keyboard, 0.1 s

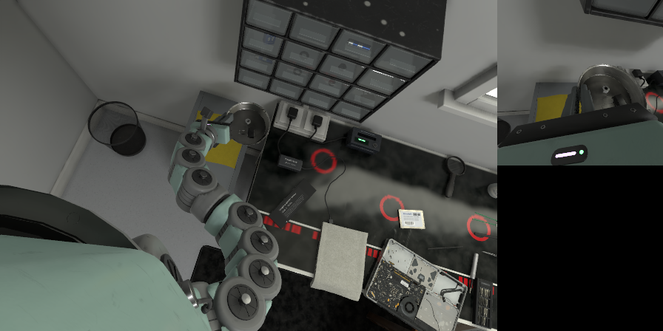R 27 811 384, 40 61 68, 91 -34 -23, 7. Base. Camera 1719, 11 96 26, 99 -12 0

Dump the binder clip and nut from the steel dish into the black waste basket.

> x7 B 11 31 0.9
